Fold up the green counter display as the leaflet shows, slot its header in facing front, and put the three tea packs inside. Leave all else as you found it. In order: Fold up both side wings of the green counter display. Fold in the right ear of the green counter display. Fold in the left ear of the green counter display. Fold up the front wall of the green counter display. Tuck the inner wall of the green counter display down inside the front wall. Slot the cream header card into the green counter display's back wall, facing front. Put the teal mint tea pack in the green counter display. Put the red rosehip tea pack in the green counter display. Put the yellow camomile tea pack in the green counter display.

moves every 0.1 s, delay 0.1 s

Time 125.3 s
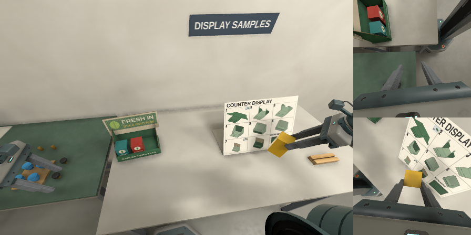C545 R619617331471591530572500569057e663568231 L388629297525597507524500403065e333556216 E489545

R453464515500505501500
R449471517500505500500
R445479520500506500500
R442486521500506500500
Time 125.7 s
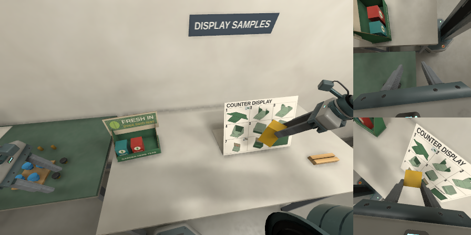C545 R604604336473591531576500565057e665563245 L388629297525597507524500403065e333556216 E489545

R439492522500506501500
R436496522501506501500
R432498521501507501500
R429498519501507501500e474473581
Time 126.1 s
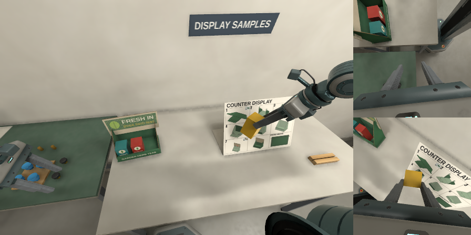C545 R584601344476591533581500559057e663554267 L388629297525597507524500403065e333556216 E489545

R426498518501506501500e465470585
R425498515500506501500e455468586
R423499511500506501500e447470585
R422499507500507501500e438473583
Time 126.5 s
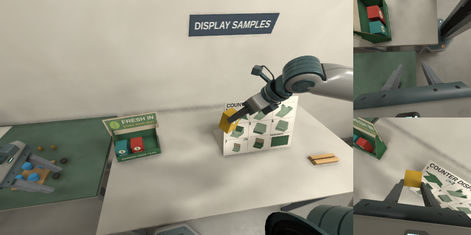C545 R559601351478591535585500553057e653545295 L388629297525597507524500403065e333556216 E489545

R423499503501507501500e430476578
R424499500501506501500e425478571
R426499497500506501500e422480563
R428499494500506501500
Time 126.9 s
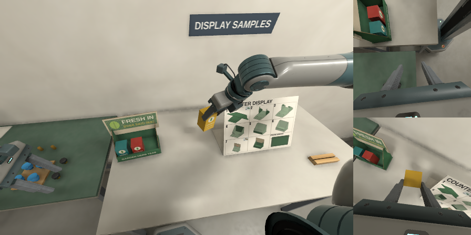C545 R534601353481591537589500546057e631536322 L388629296525597507524500403065e334556215 E489545

R431499492500506501500
R434500491500506501500
R437503492500507500500
R440507492500507500500e422496528
